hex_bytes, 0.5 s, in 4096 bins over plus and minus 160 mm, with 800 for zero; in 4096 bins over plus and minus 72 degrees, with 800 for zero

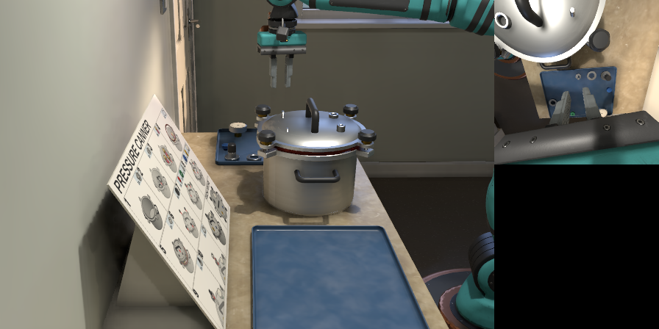R 83 355 1313, 0 100 0, -98 0 -18, 24. Camera 1439, 0 40 92, 100 0 0

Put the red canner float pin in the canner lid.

4974E09D87FB8035C8C7F
